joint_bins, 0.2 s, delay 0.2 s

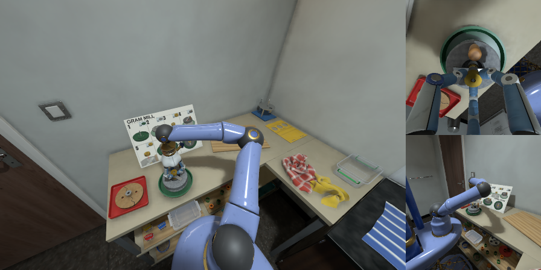R joints -128 -67 -80 115 -65 89 -121, 447 60 100, 0 0 -100, -99 -10 0, 25, tips 0 -21 146, 17 10 145, -18 11 145. Torso joints 487. Base. Camera 17 113 682, 69 -35 -64, -45 -89 0

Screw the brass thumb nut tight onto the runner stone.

130 138 122 128 134 119 181 19 128 126 129 130 130 130 125 129 130 128 128 128 128
